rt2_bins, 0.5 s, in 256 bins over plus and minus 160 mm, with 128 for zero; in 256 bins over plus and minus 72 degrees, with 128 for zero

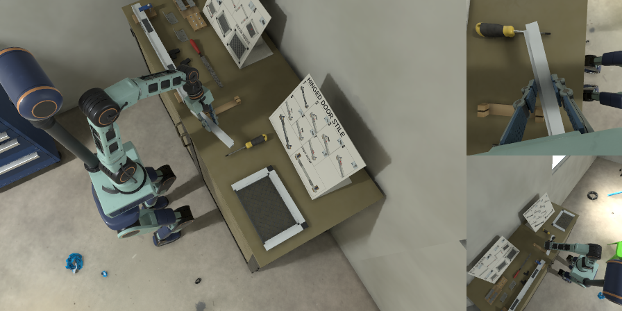R 445 23 81, 11 -33 -94, -96 -29 -1, 32. Base. Camera 236 -599 1355, 16 33 -93, 88 -47 -1

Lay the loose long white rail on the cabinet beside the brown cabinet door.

0 84 91 93 128 129 101 255 128 128 128
